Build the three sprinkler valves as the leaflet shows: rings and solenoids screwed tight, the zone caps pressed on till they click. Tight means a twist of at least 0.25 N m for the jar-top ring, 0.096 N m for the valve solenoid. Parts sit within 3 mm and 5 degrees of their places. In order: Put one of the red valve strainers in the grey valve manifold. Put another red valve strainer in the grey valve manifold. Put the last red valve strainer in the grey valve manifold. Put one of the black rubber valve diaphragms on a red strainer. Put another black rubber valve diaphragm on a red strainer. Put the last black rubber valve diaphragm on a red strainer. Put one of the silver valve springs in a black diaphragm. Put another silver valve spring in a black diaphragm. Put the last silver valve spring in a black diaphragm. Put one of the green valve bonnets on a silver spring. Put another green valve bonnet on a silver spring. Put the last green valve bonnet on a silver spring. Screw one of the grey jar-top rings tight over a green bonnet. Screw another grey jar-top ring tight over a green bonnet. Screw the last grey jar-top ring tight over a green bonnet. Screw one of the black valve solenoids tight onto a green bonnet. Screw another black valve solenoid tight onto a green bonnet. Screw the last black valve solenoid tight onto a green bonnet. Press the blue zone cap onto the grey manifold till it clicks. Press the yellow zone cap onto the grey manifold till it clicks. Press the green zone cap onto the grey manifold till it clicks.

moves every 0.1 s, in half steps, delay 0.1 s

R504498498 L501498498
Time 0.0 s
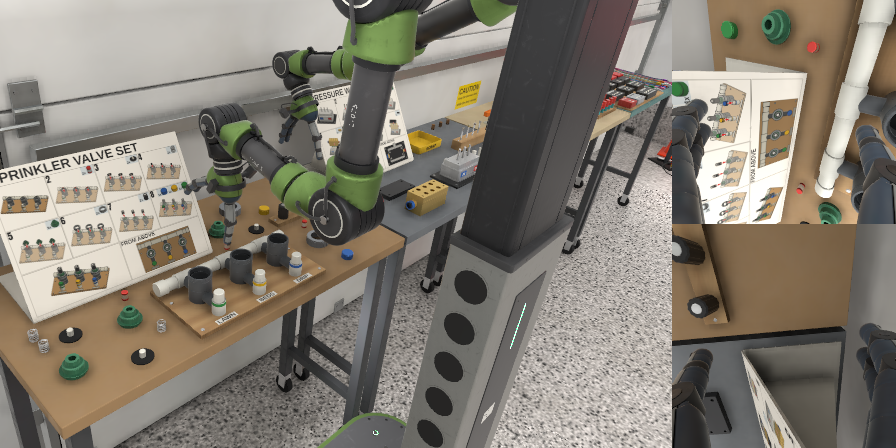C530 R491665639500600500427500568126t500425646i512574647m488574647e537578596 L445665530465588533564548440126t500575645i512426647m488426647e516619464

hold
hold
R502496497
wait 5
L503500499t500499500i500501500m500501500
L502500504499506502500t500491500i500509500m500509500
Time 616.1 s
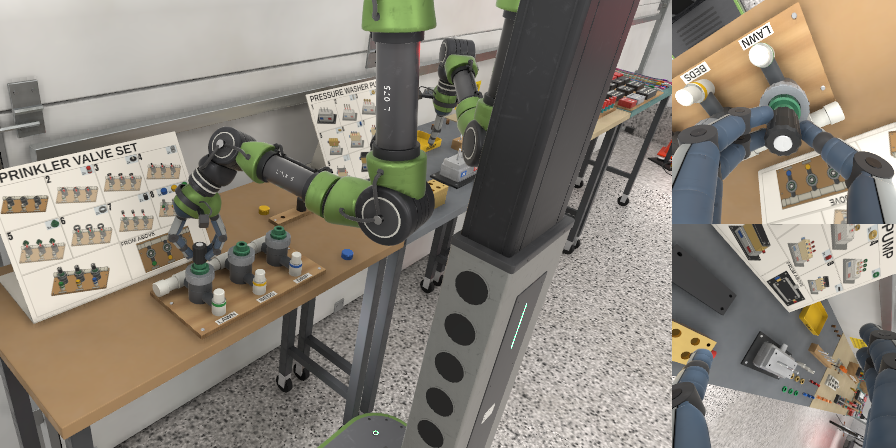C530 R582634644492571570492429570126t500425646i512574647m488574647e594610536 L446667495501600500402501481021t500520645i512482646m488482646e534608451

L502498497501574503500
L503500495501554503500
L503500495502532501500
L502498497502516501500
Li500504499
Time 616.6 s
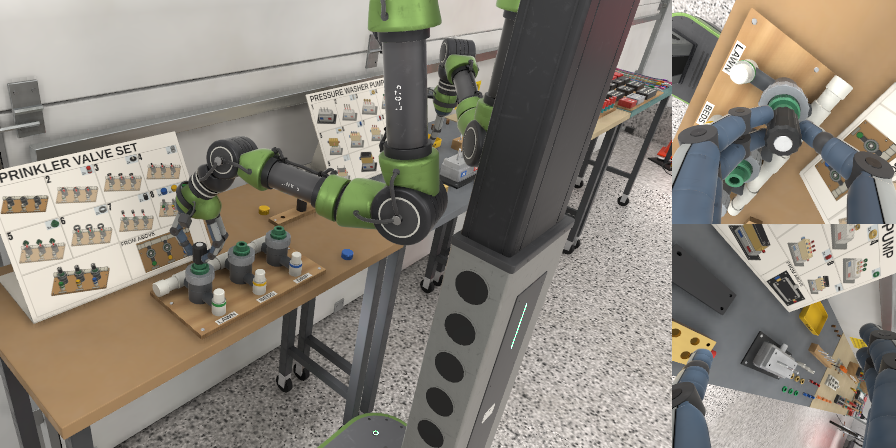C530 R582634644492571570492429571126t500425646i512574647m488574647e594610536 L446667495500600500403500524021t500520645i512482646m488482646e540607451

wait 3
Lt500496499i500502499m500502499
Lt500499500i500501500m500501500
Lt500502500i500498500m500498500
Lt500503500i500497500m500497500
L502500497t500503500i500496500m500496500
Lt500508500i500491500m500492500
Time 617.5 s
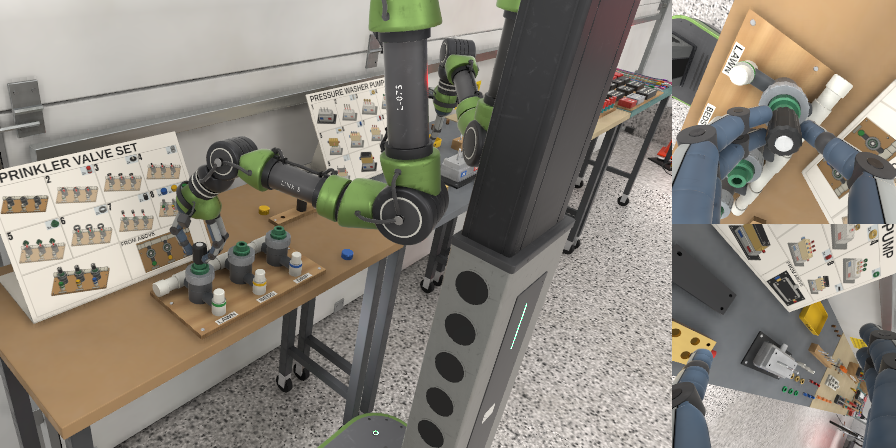C530 R582634644492571570492429570126t500425646i512574647m488574647e594610536 L446667494500600500403500526025t500523645i512481646m488480646e540607451

Li500491500m500492500
hold
Lm500496500
hold
L501500498500492500500
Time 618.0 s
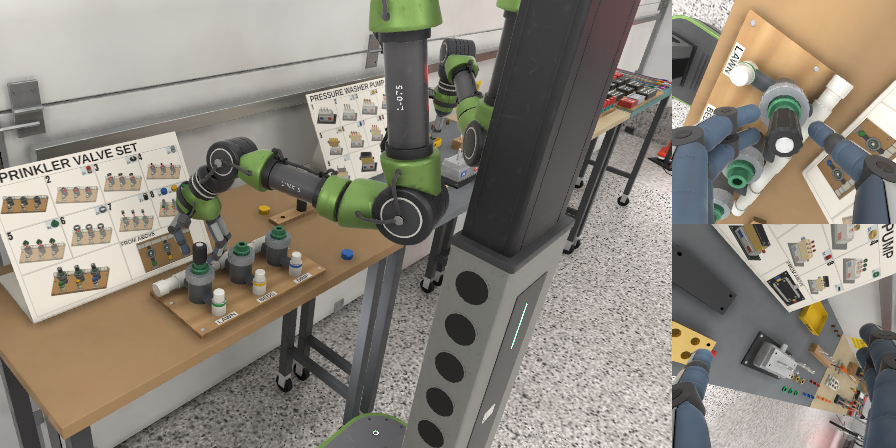C530 R582634644492571570492429570126t500425646i512574647m488574647e594610536 L446667494500600500403500525043t500531645i512471646m488471646e541607451

L501500498500476500500
L501500498500450500500
L501498498500420500500
L500498500500394500500
L498498499500376500500
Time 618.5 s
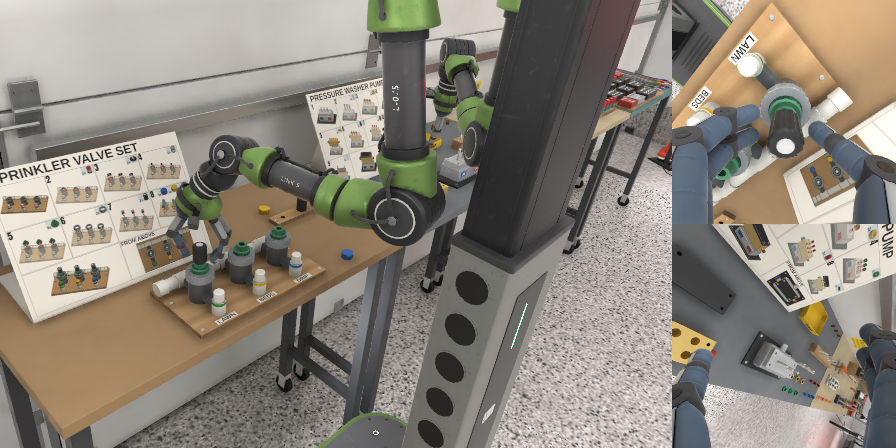C530 R582634644492571570492429570126t500425646i512574647m488574647e594610536 L447667494501600500401501487043t500531645i512471646m488470646e537607451

L498498499499366502500
L498498499497360501500
L498498499497366501500
L498498499497378501500
L500498500498402499500
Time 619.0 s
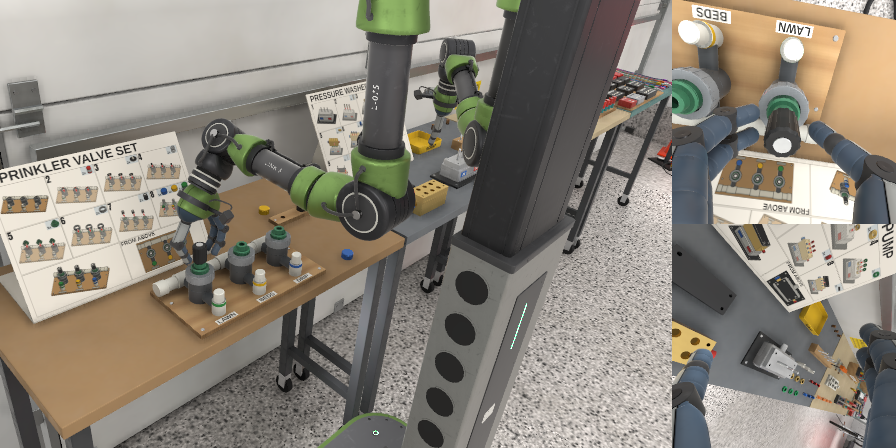C530 R582634644492571570492429570126t500425646i512574647m488574647e594610536 L446667494500600501444501417043t500531645i512471646m488470646e527609456

L501498498498426499500
L503498499498450499500
hold
hold
hold
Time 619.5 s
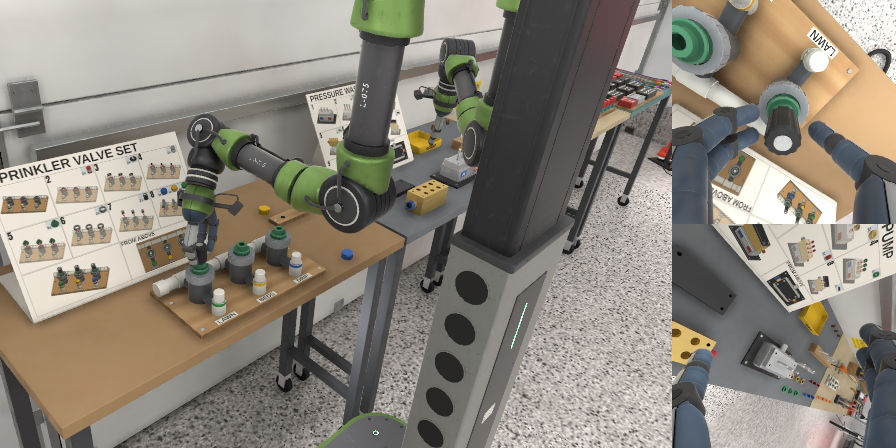C530 R582634644492571570492429570126t500425646i512574647m488574647e594610536 L446667494499600500484500401043t500531645i512471646m488470646e520610461

hold
hold
Lt500492500i500508500m500507500
Lt500489500i500511500m500511500
Lt500489500i500511500m500511500
Lt500498500i500502500m500501500
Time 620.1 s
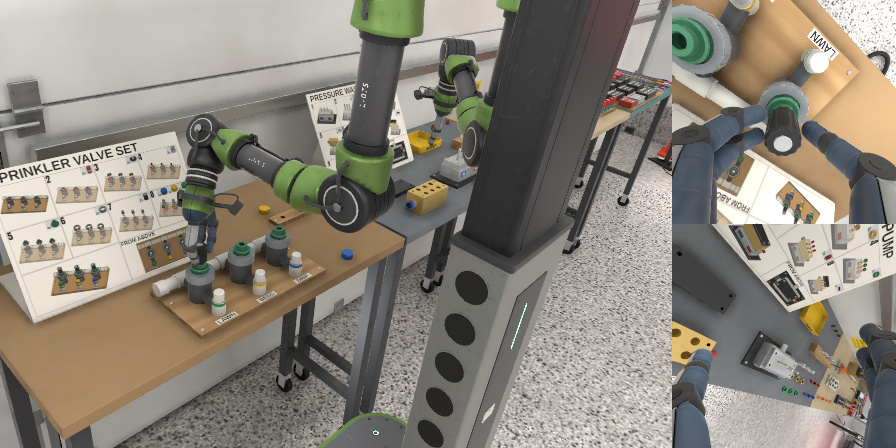C530 R582634644492571570492429570126t500425646i512574647m488574647e594610536 L446667494500600500484500401028t500523645i512478646m488478646e519610461

Lt500496498i500503499m500502499
L501500498t500493497i500504498m500504498
Lm500505499
Lt500493498i500505499
L501498498500506500500
L501498498500520500500m500504499
L501498498500538500500
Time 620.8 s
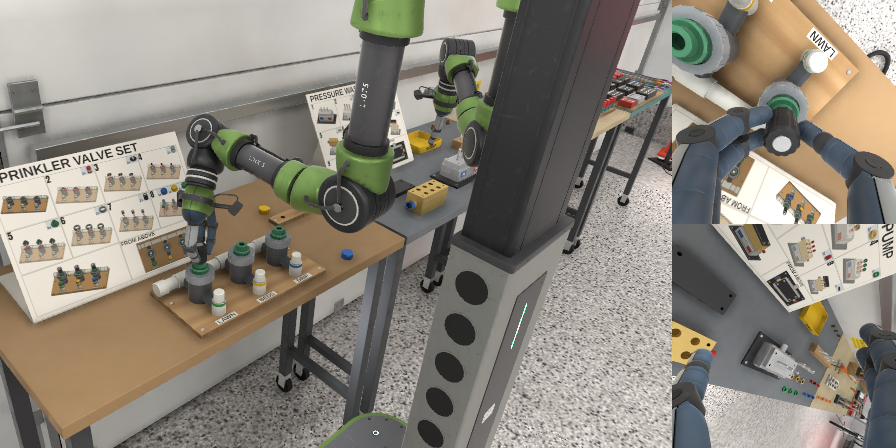C530 R582634644492571570492429570126t500425646i512574647m488574647e594610536 L446667494500600500483500401022t500520644i512481646m488481646e519610461

L501498498500560500500
L503498499500580500500
L502498501502596501500
L503498499502606501500
L503498499502612501500
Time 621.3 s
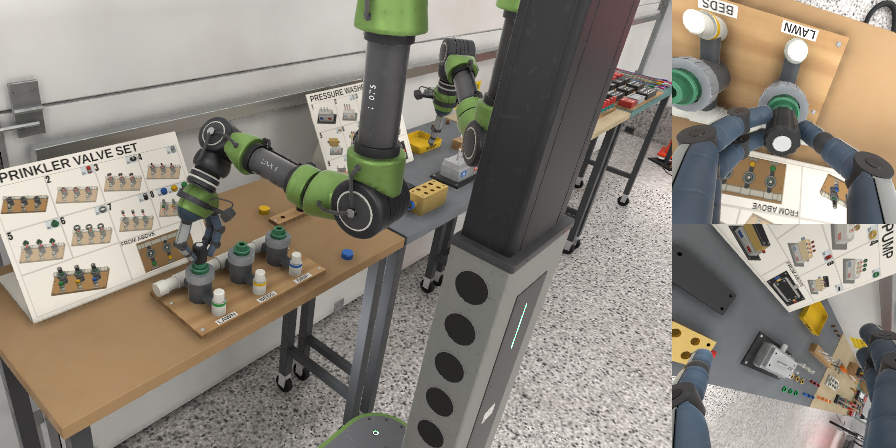C530 R582634644492571570492429570126t500425646i512574647m488574647e594610536 L446667494501600500438500421021t500520644i512482646m488481646e525610457

L503498499500616500500
L503498499499616502500
L504498498501610503500
L504498498501598503500
L504498498502582504500
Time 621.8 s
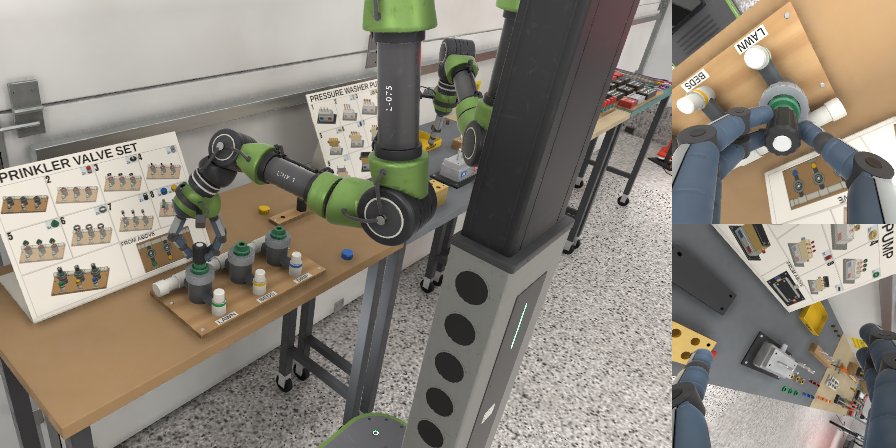C530 R582634644492571570492429570126t500425646i512574647m488574647e594610536 L446667494501600499401501489021t500520645i512482646m488482646e535608451

L504498498502562501500
L504498498502542501500
hold
hold
hold
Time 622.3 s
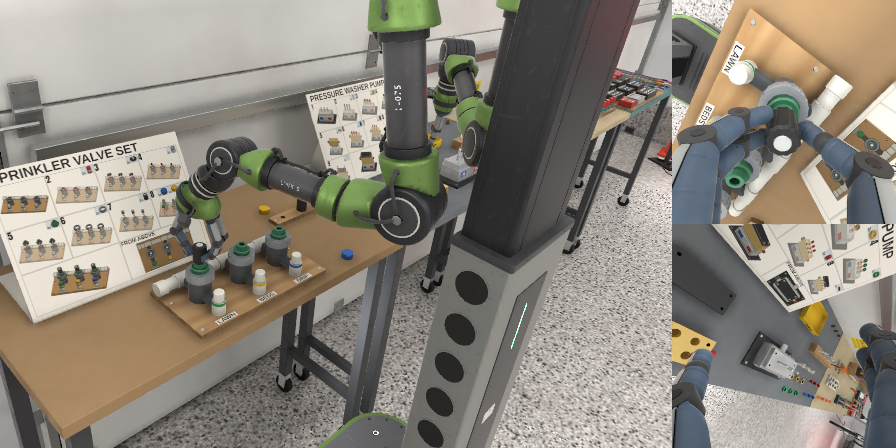C530 R582634644492571570492429570126t500425646i512574647m488574647e594610536 L446667495500600500403500525021t500520645i512482646m488482646e540607451

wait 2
Lt500496499i500502499m500502499
Lt500499500i500501500m500501500
Lt500502500i500498500m500498500
Lt500503500i500497500m500497500
Lt500503500i500496500m500495500
Lt500507500i500491500m500492500
Lt500507500i500492500m500492500
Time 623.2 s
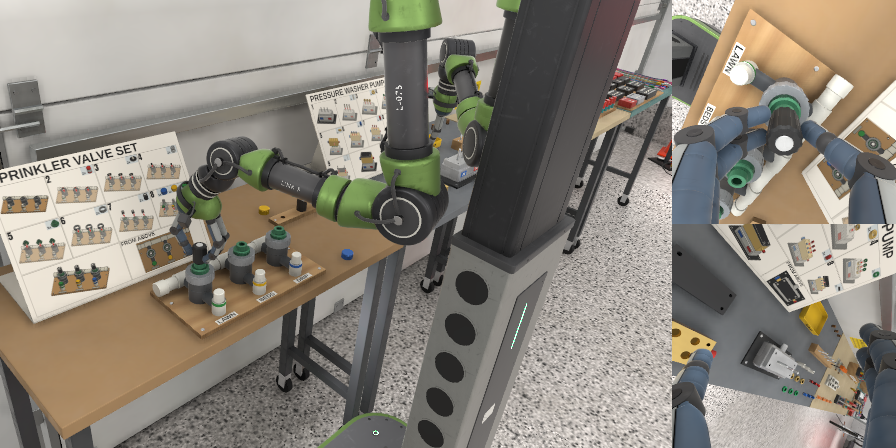C530 R582634644492571570492429570126t500425646i512574647m488574647e594610536 L446667494500600500403500525028t500524645i512479646m488479646e540607451

Li500493500m500494500
Lm500497501
hold
L501498498500492500500m500499501
L501498498500476500500
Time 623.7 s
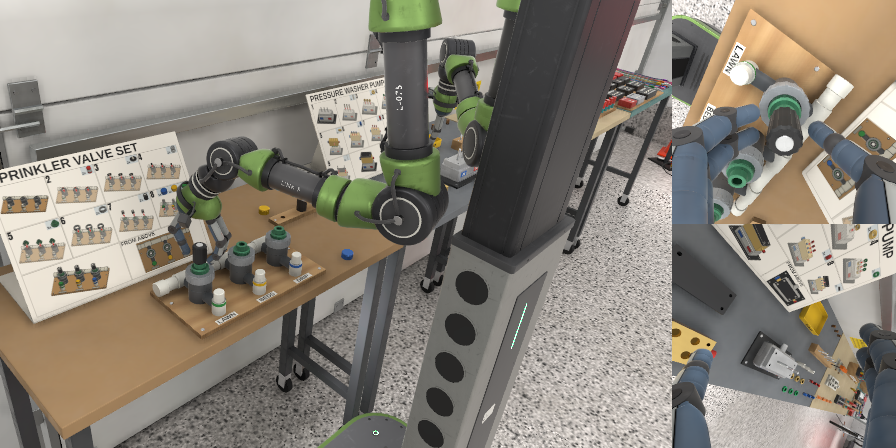C530 R582634644492571570492429570126t500425646i512574647m488574647e594610536 L446667494500600500403500525043t500531645i512470646m488471646e540607451

L501500498500450500500
L501500498500422500500
L501500498500396500500
L499498497499376502500
L498498499499364502500
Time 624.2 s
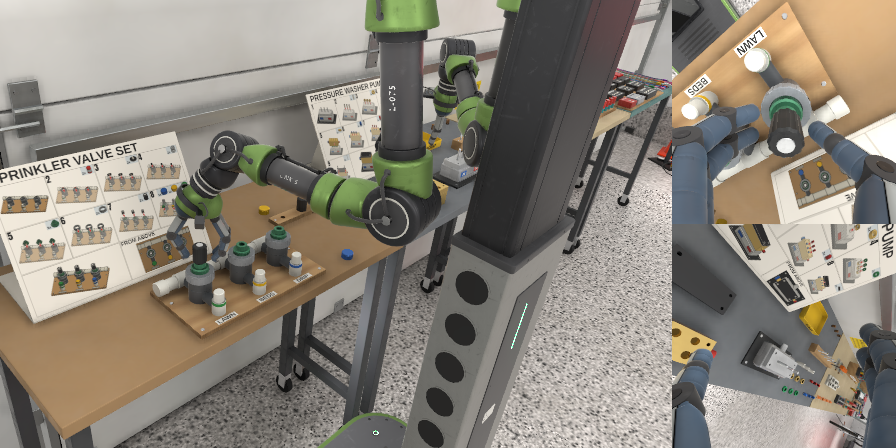C530 R582634644492571570492429570126t500425646i512574647m488574647e594610536 L447667494501600500402501479044t500531645i512470646m488470647e537607451

L498498499499360502500
L498498499499366502500
L499498497497380501500
L501498498498402499500
L501498498498426499500
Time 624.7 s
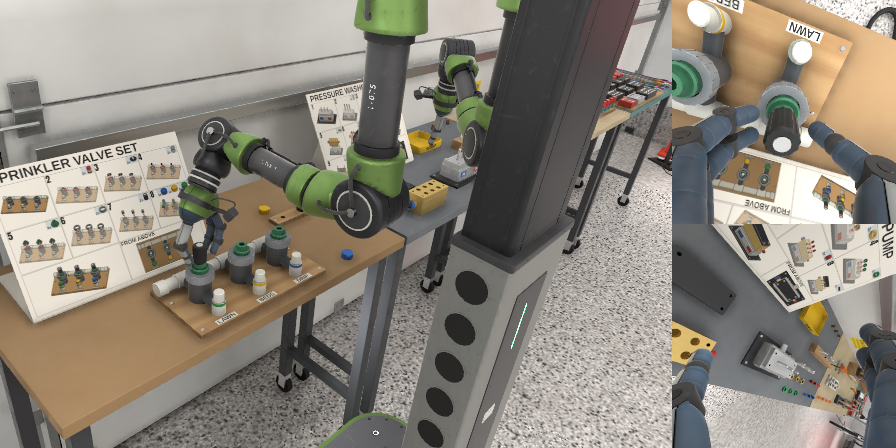C530 R582634644492571570492429570126t500425646i512574647m488574647e594610536 L446667494499600501457500410044t500531645i512470646m488470647e525610457

L501498498499450497500
L501500498
hold
L503500499500496500500
hold
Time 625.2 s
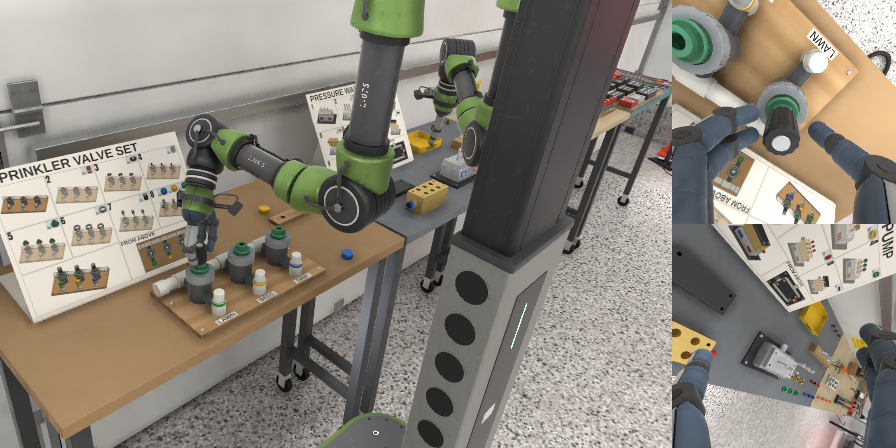C530 R582634644492571570492429570126t500425646i512574647m488574647e594610536 L446667494500600500484500401044t500531645i512470646m488470647e520610461

hold
hold
Lt500497501i500503501m500505500
Lt500489501i500511501m500512500
Lt500488500i500511500m500512500
Lt500497499i500503499m500503499
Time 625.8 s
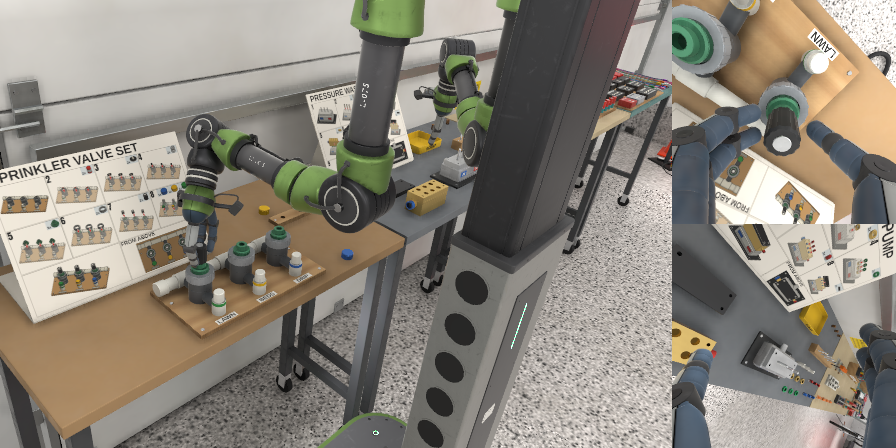C530 R582634644492571570492429570126t500425646i512574647m488574647e594610536 L446667494500600500485500401036t500527646i512473647m488475647e520610461

Lt500494498i500505499m500506499
Lt500492497i500506498m500507498
Lt500495499i500504499m500505499
Li500502500
L501500498500502500500t500496499
L501500498500514500500t500495499i500503500m500505499
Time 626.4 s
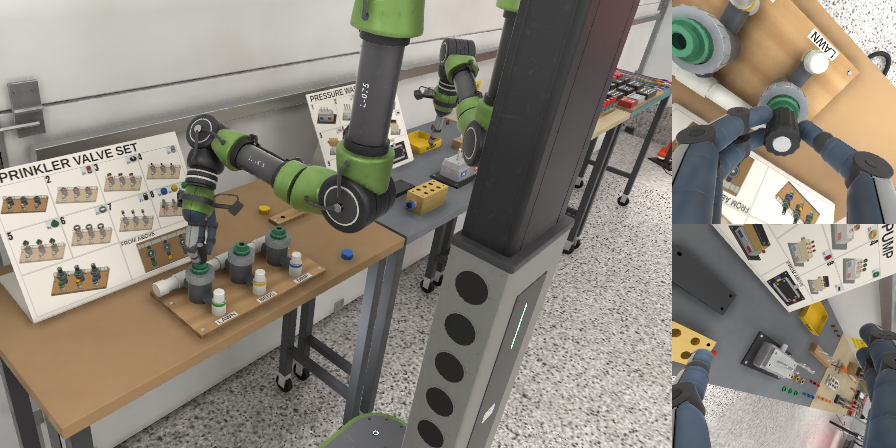C530 R582634644492571570492429570126t500425646i512574647m488574647e594610536 L446667494500600500485500401022t500520645i512481646m488481647e520610461

L501500498500528500500i500503499
L500498500500550500500t500494499
L500498500500570500500t500494498i500503499m500505498
L501498498500588500500
L501500498500602500500
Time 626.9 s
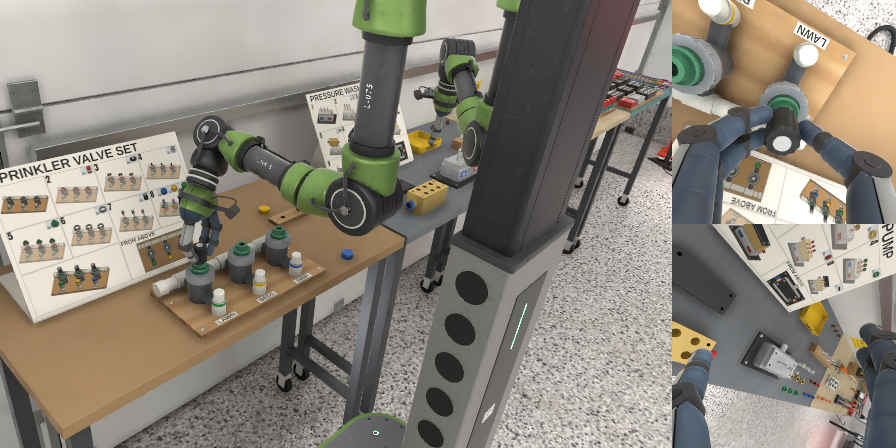C530 R582634644492571570492429570126t500425646i512574647m488574647e594610536 L446667494500600500456500410021t500520645i512482646m488481646e522610459

L503498499500610500500t500493498i500504499m500506499
L503498499502614501500t500492497i500505498m500507498
L504498498502616501500
L504498498501612503500i500504499
L503498499501604503500m500506498
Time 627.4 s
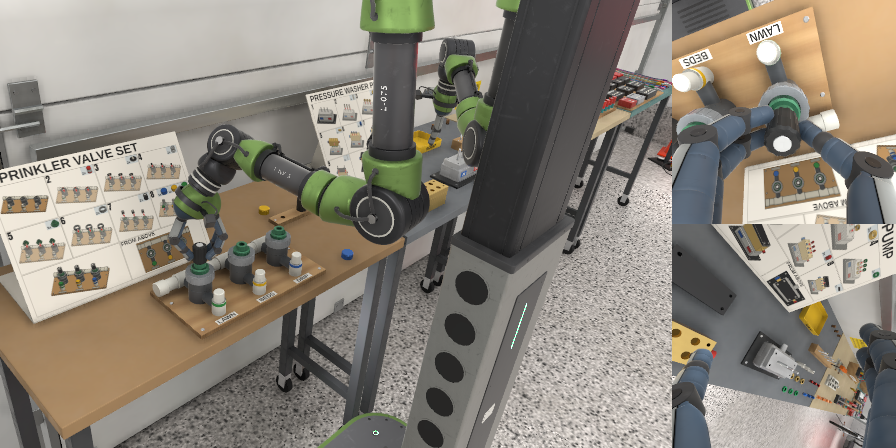C530 R582634644492571570492429570126t500425646i512574647m488574647e594610536 L446667494502600500406502467021t500520645i512483646m488482646e532608452

L503498499502592504500
L504498498503572502500
L504498498502552501500
L504498498502532501500
hold
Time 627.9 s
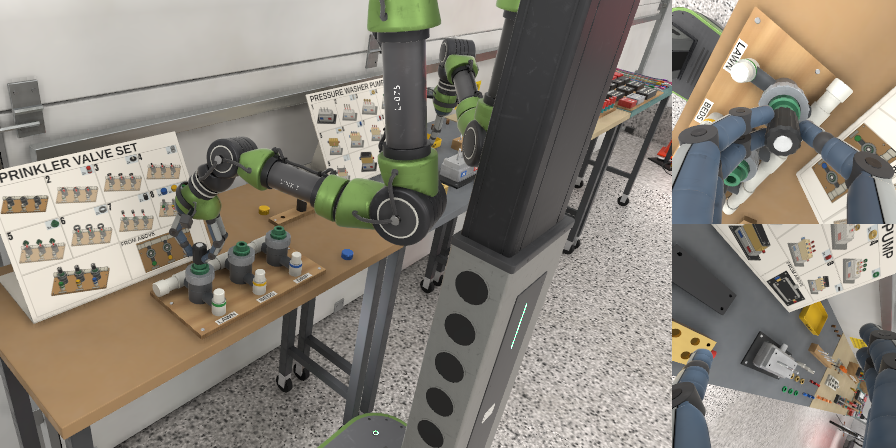C530 R582634644492571570492429570126t500425646i512574647m488574647e594610536 L446667494500600500403500523021t500520645i512483646m488482646e540607451

hold
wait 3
Lt500496499i500502499m500503499
Lt500501500i500501500m500501500
Lt500501500i500498500m500498500
Lt500502500i500497500m500497500
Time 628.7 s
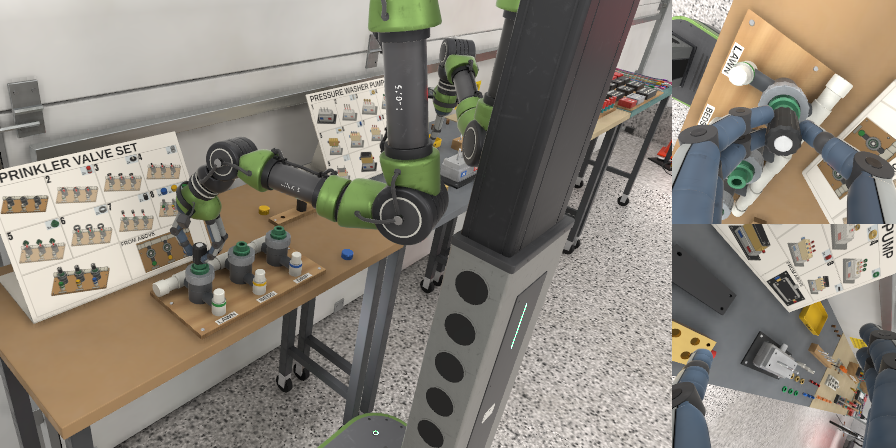C530 R582634644492571570492429570126t500425646i512574647m488574647e594610536 L446667494500600500403500526022t500522645i512483646m488482646e540607451

L501498498t500503500i500495500m500495500
Lt500508500i500491500m500491500
Lt500509500i500491500m500491500
Lt500505500
Li500496500
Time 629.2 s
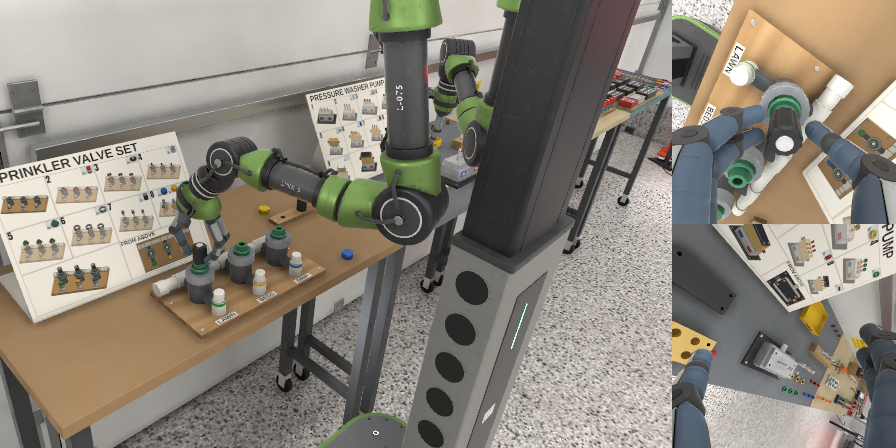C530 R582634644492571570492429570126t500425646i512574647m488574647e594610536 L446667494500600500403500526039t500530645i512474646m488474647e540607451

hold
L501500498500490500500
L501500498500474500500
L501500498500450500500
L501500498500422500500
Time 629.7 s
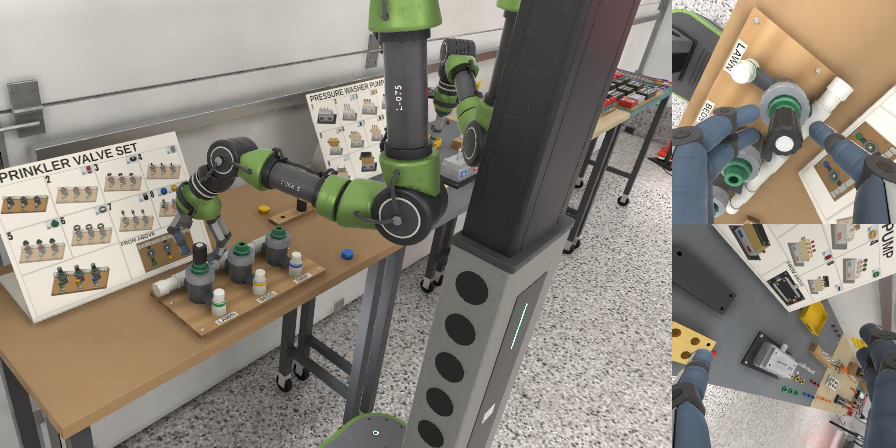C530 R582634644492571570492429570126t500425646i512574647m488574647e594610536 L446667494500600500402500518044t500531645i512471646m488470647e540607451

L501500498500396500500
L501500498499376502500
L498498499499364502500
L497496501499360502500
L497496501497366501500
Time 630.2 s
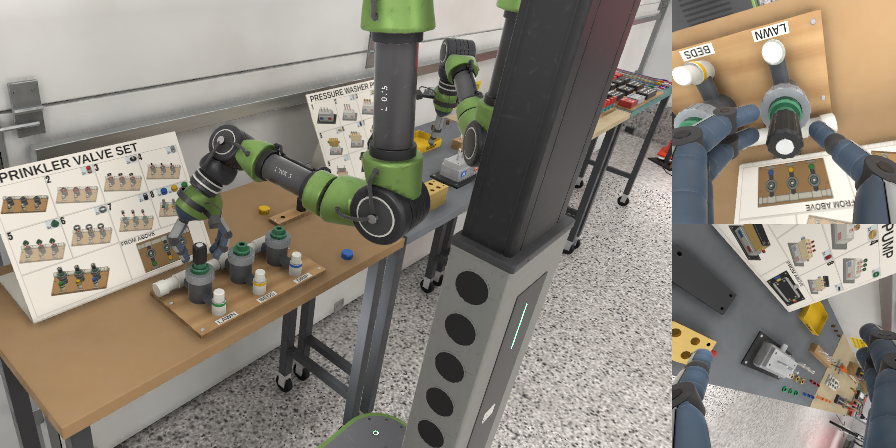C530 R582634644492571570492429570126t500425646i512574647m488574647e594610536 L447667494501600501417501444044t500531645i512471646m488470647e532608452

L500498500498380499500
L501498498498402499500
L502498497498426499500
L502498497498450499500
hold
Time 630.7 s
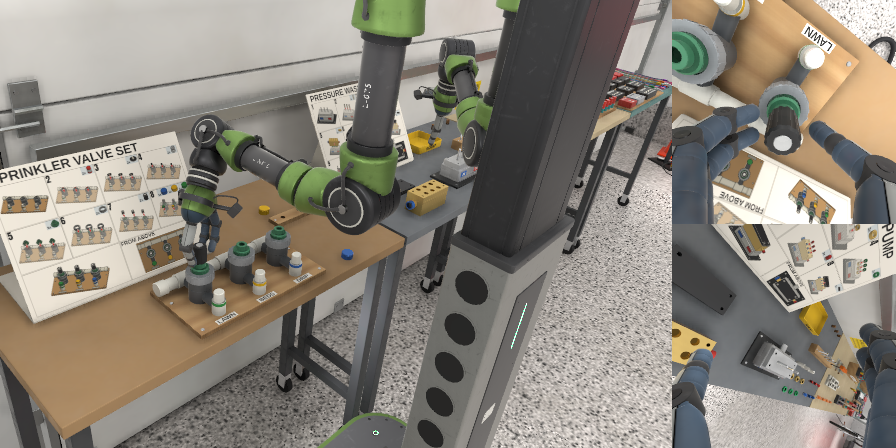C530 R582634644492571570492429570126t500425646i512574647m488574647e594610536 L446667494499600500476500403044t500531645i512471646m488470647e521610460

hold
hold
hold
hold
Lt500492500i500508500m500508500
Lt500488500i500511500m500512500
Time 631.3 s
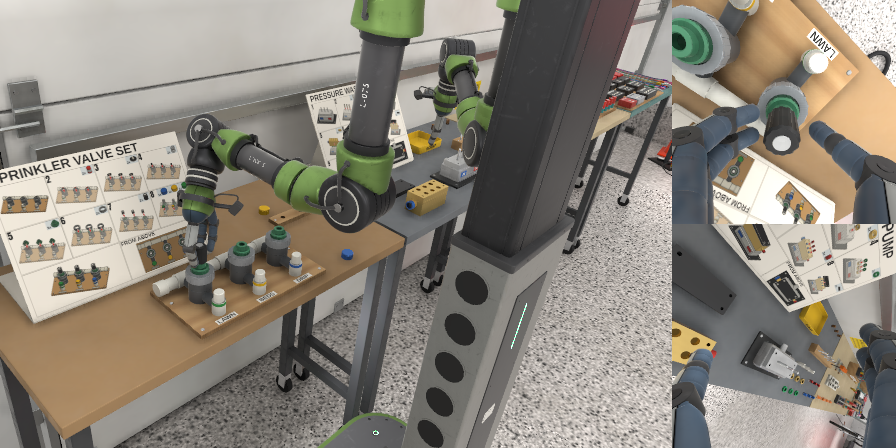C530 R582634644492571570492429570126t500425646i512574647m488574647e594610536 L446667494500600500484500401041t500530645i512472646m488472647e520610461

Lt500489500i500511500m500511500
Lt500497499i500502500m500503499
Lt500498500i500502500m500501500
Lt500498500m500502500
Lt500494499i500504499m500505499
Lt500491497i500506498m500508498
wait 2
L501500498500506500500
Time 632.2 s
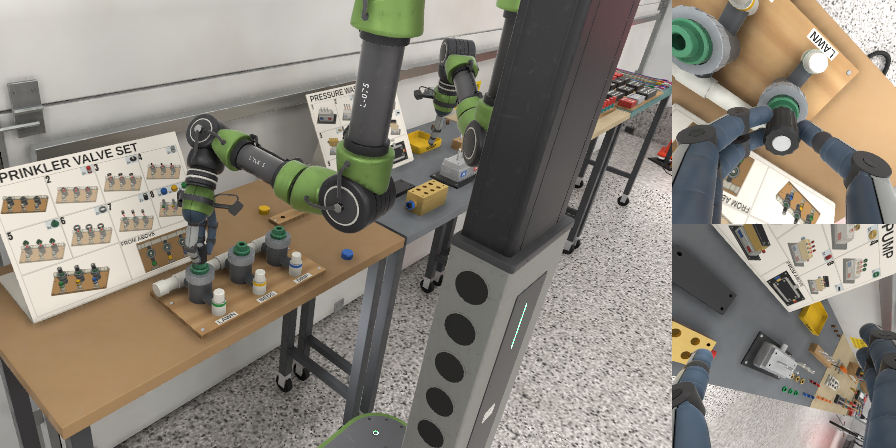C530 R582634644492571570492429570126t500425646i512574647m488574647e594610536 L446667494500600500484500401021t500519645i512482646m488481647e520610461

L501500498500518500500
L500500500500538500500m500508498
L502500501500560500500
L502500501500580500500
L503500499500596500500
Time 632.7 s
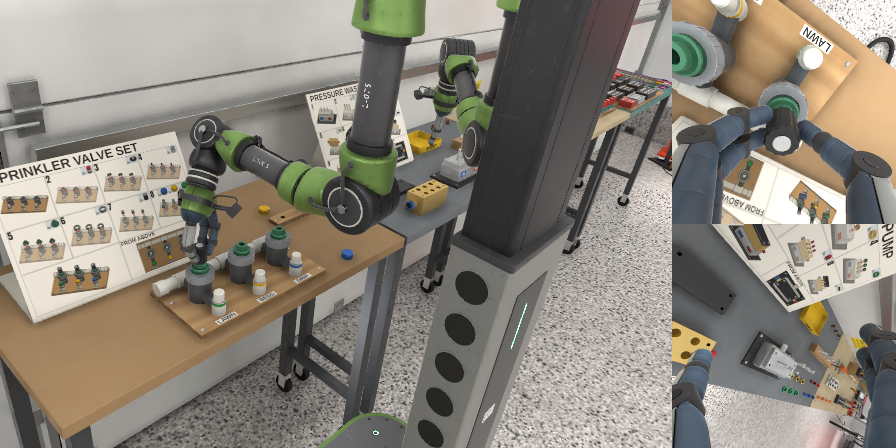C530 R582634644492571570492429570126t500425646i512574647m488574647e594610536 L446667494500600500467500406021t500519645i512482646m488481647e522610460

L503500499500606500500
L503500499502614501500
L503500499502616501500
L504498498502616501500
L504498498501608503500
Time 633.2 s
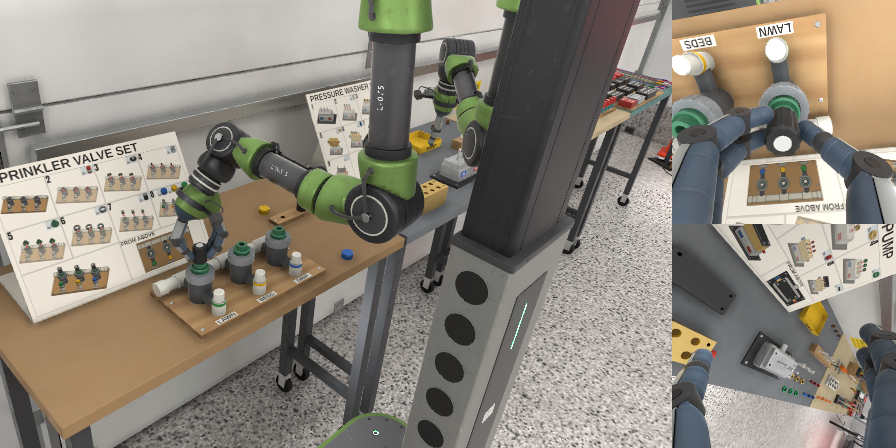C530 R582634644492571570492429570126t500425646i512574647m488574647e594610536 L446667494501600500409501459021t500520645i512483646m488482646e534608452

L502498497501598503500
L502498497501582503500
L502498497501564503500
L504498498502542501500
L502498497502524501500
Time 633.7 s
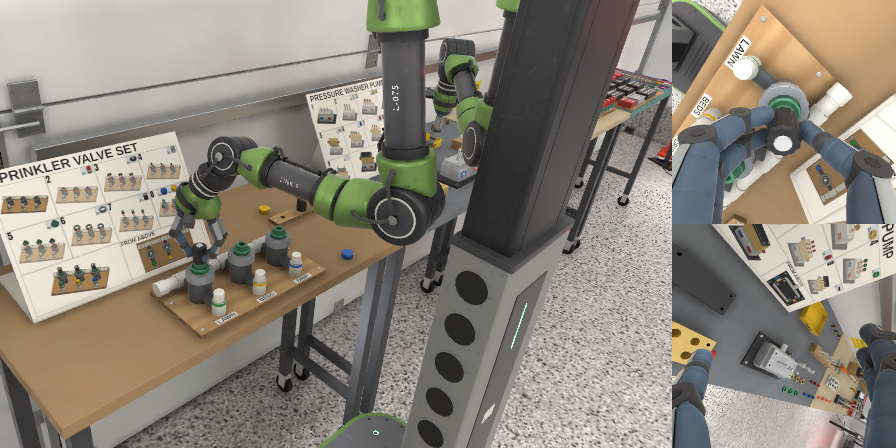C530 R582634644492571570492429570126t500425646i512574647m488574647e594610536 L446667494500600499401501515021t500520645i512483645m488482647e539607451

hold
hold
Lt500490497i500503500m500506498
hold
Lt500493498i500502500m500504499
Lt500498499i500501499m500502499
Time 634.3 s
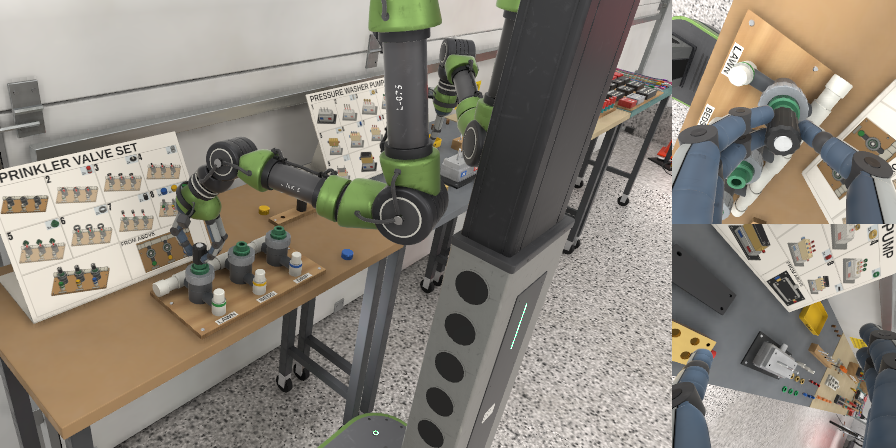C530 R582634644492571570492429571126t500425646i512574647m488574647e594610536 L446667494500600500403500526021t500520645i512482646m488482647e540607451

Lt500501500i500499499m500499500
Lt500502500i500498500m500498500
Lt500503500i500496500m500497500
Lt500504500i500495500m500496500
Lt500509500i500491501m500490500
Lt500507500i500492501
hold
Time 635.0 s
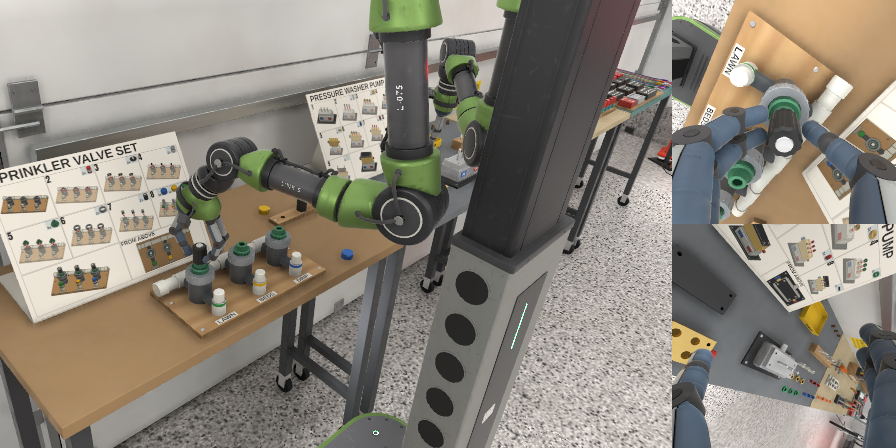C530 R582634644492571570492429570126t500425646i512574647m488574647e594610536 L446667494500600500403500526033t500527645i512477646m488476647e540607451

Lt500501500i500497500
L503500499500496500500i500498500
L503500499500484500500
L503500499500464500500
L501500498500434500500
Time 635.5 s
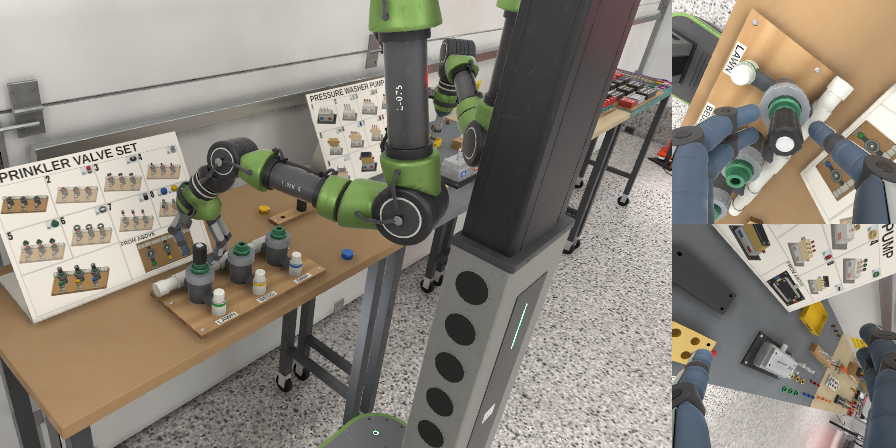C530 R582634644492571570492429570126t500425646i512574647m488574647e594610536 L447667494500600500402500521044t500531645i512471647m488470647e540607451

L500498500500408500500
L498498499500384500500
L498500499499370502500
L498500499499362502500
L498498499497360501500
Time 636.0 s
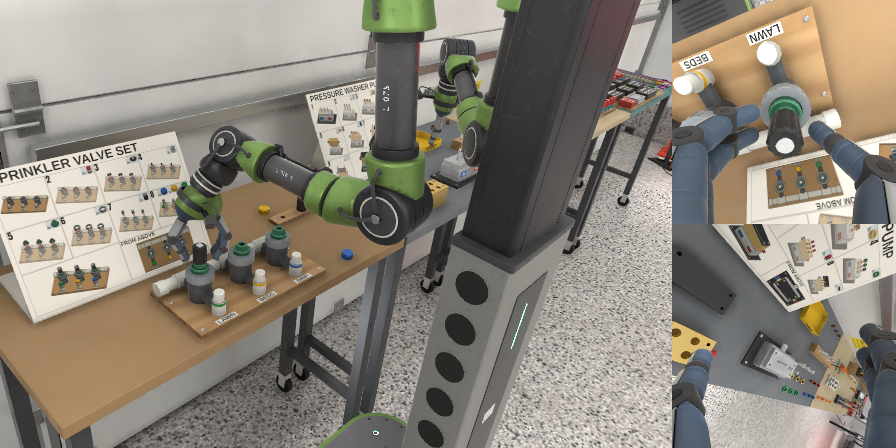C530 R582634644492571570492429570126t500425646i512574647m488574647e594610536 L447667494501600501412501452044t500531645i512471647m488470647e533608452

L498498499497372501500
L500498500498388499500
L501498498498414499500
L502498497498438499500
L502498497498464499500
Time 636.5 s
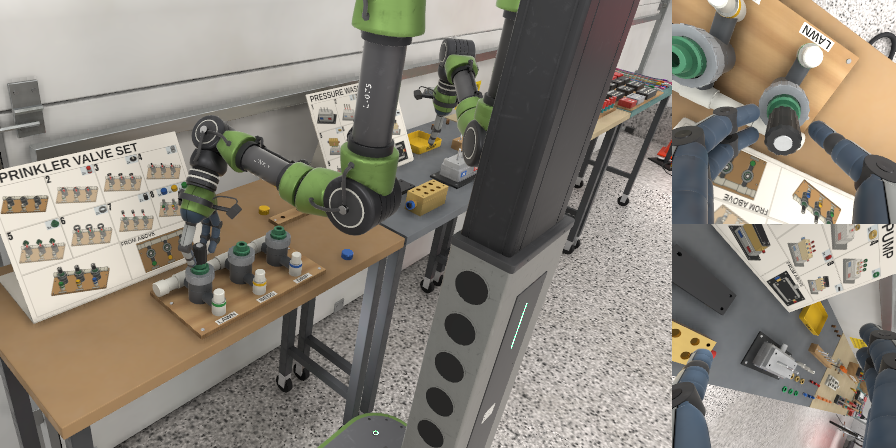C530 R582634644492571570492429570126t500425646i512574647m488574647e594610536 L446667494499600500473500404044t500531645i512471647m488470647e522610460

hold
hold
hold
hold
Lt500496500i500504500m500505500
Lt500488500i500512500m500513500
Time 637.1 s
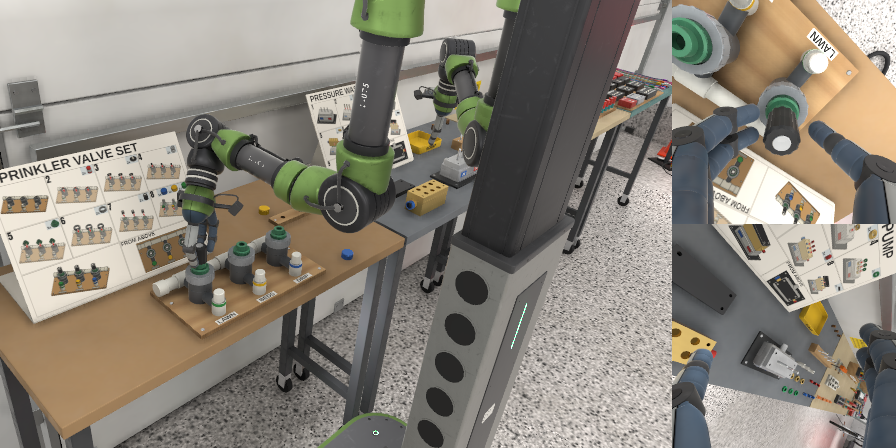C530 R582634644492571570492429570126t500425646i512574647m488574647e594610536 L446667494500600500484500401044t500531645i512471647m488470647e519610461

Lt500491500i500508500m500509500
Lt500496499i500503499m500503499
Lt500497500i500503500m500504500
Lt500498500i500502500m500503500
Lt500495499i500504499m500505499
Lt500493498i500505499m500506498
hold
Lt500493498i500505499m500507498
hold
L501500498500512500500
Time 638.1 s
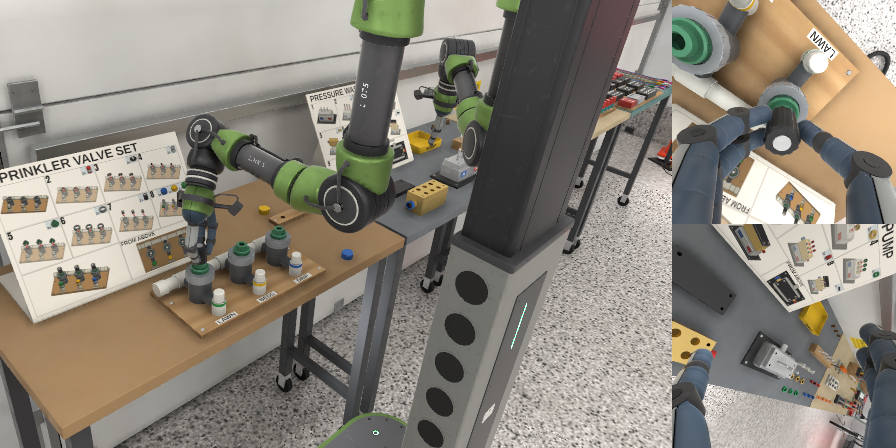C530 R582634644492571570492429570126t500425646i512574647m488574647e594610536 L446667494500600500484500401021t500520645i512481646m488481647e519610461

L501500498500528500500t500493498
L501500498500550500500t500494498i500504499m500506498
L503500499502570501500m500505498
L503500499502588501500
L503498499500602500500m500506499
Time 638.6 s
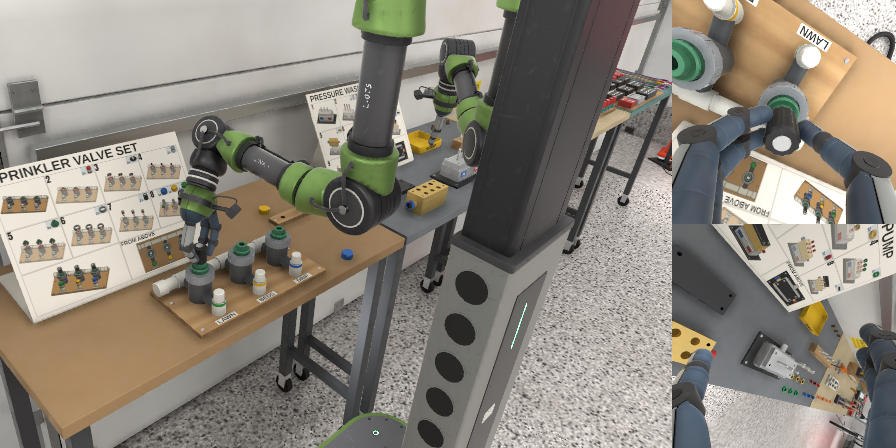C530 R582634644492571570492429570126t500425646i512574647m488574647e594610536 L446667494500600500456500410021t500520645i512482646m488481646e524610458

L503498499500610500500t500492498i500504499
L503498499500614500500t500492497i500505498m500507498
L503500499502616501500
L504500498501614503500i500504499
L504498498501604503500
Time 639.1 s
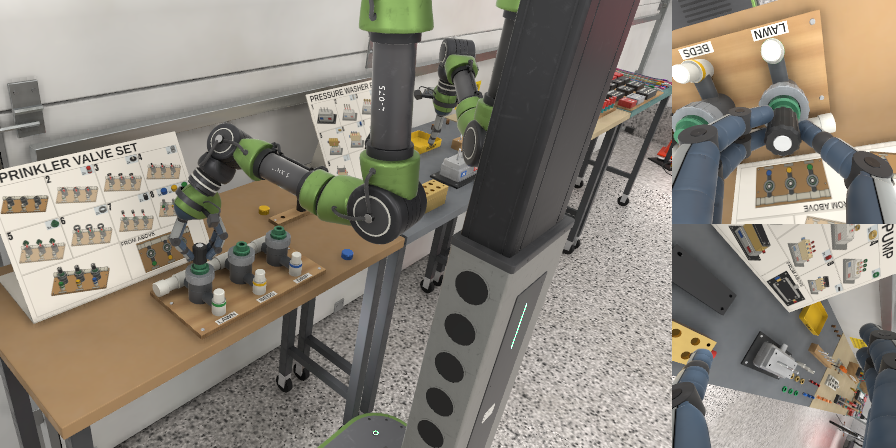C530 R582634644492571570492429570126t500425646i512574647m488574647e594610536 L446667494501600500406501467021t500520645i512483646m488482646e535608451

L502498497501592503500
L502498497502572501500
L502498497502554501500
L502498497502532501500
hold
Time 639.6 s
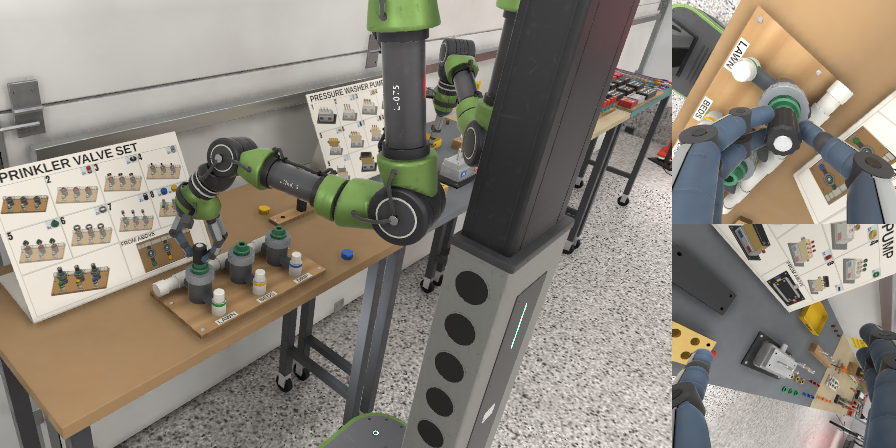C530 R582634644492571570492430571126t500425646i512574647m488574647e594610536 L446667494501600499402501521021t500520645i512483646m488482646e540607451

hold
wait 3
Lt500495499i500502499m500503499
Lt500501500i500501500m500501500
Lt500502500i500498500m500499500
Lt500503500i500497500m500497500
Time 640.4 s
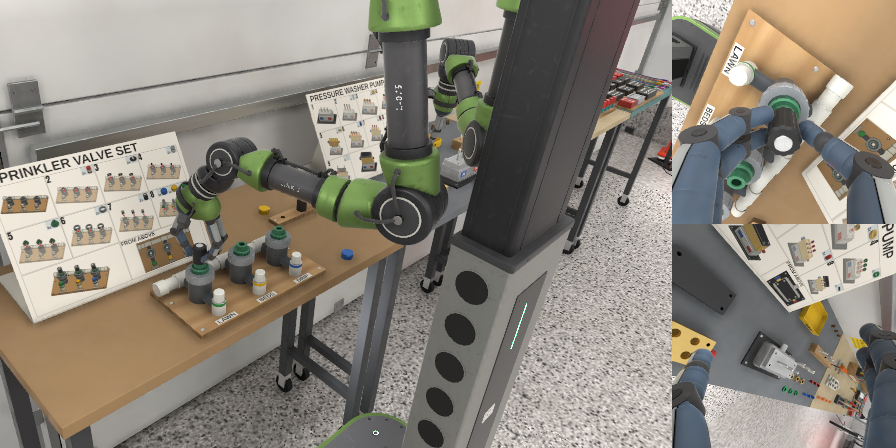C530 R582634644492571570492429570126t500425646i512574647m488574647e594610536 L446667494500600500403500526023t500522645i512482646m488482647e540607451

L501500498t500503500i500495500m500496500
Lt500508500i500491500m500490500
Li500491500m500491500
Li500493500
hold
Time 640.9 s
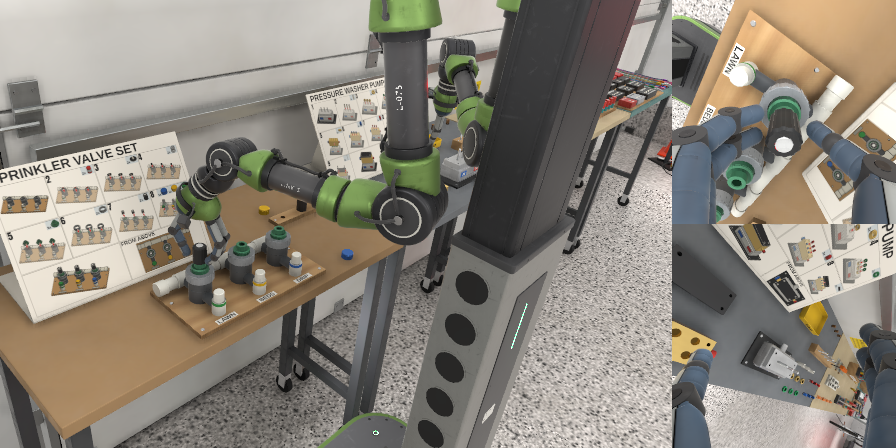C530 R582634644492571570492429570126t500425646i512574647m488574647e594610536 L446667494500600500403500525040t500530645i512473646m488472647e540607451

hold
L501498498500492500500
L501498498500476500500
L501498498500450500500
L501500498500420500500
L501500498500396500500
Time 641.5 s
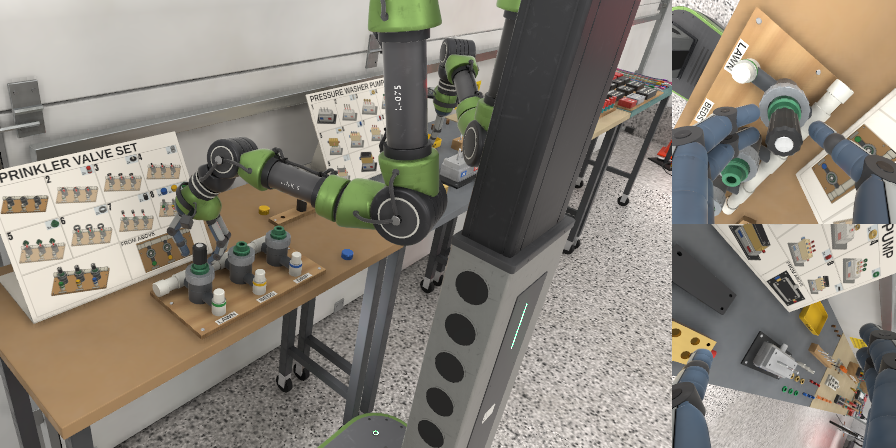C530 R582634644492571570492429570126t500425646i512574647m488574647e594610536 L446667494501600500401501514043t500531645i512471646m488471647e539607451

L501500498499376502500
L498498499499364502500
L498498499499360502500
L498498499499366502500
L500498500497380501500
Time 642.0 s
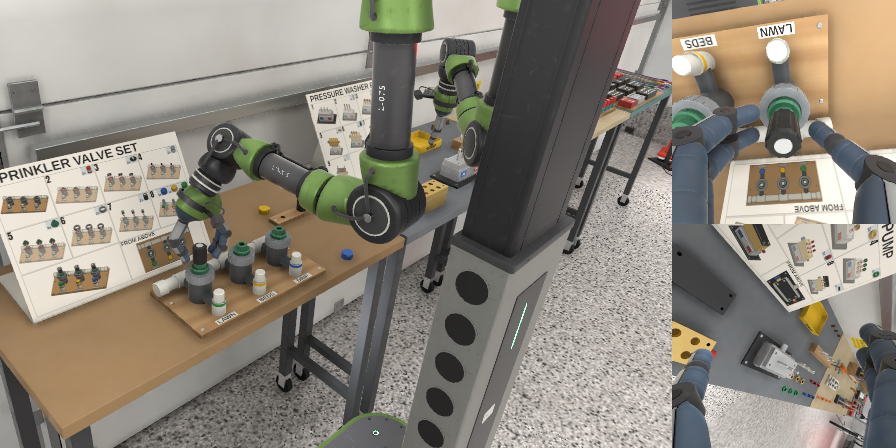C530 R582634644492571570492429570126t500425646i512574647m488574647e594610536 L447667494501600501423501436043t500531645i512471646m488471647e530609454

L501498498498402499500
L501498498498426499500
L501498498499450497500
L501498498
hold
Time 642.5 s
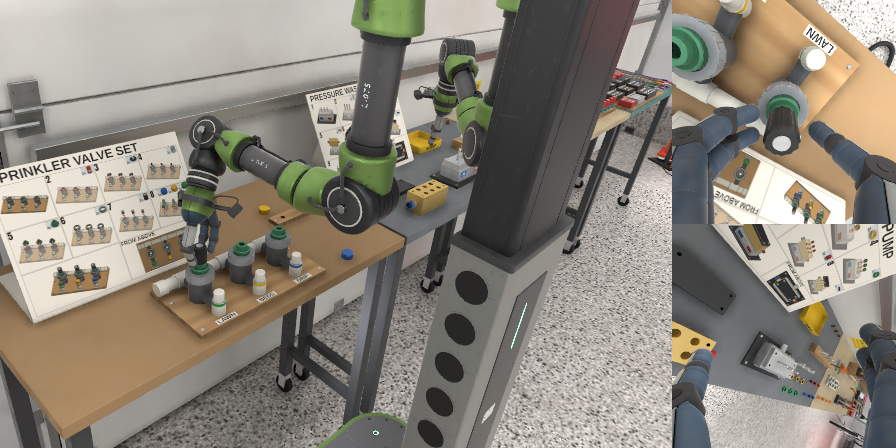C530 R582634644492571570492429570126t500425646i512574647m488574647e594610536 L446667494499600500479500402043t500531645i512471646m488471647e520610461

L501498498500496500500
hold
hold
L503500499t500496500i500504500m500504500
Lt500488500i500511500m500512500
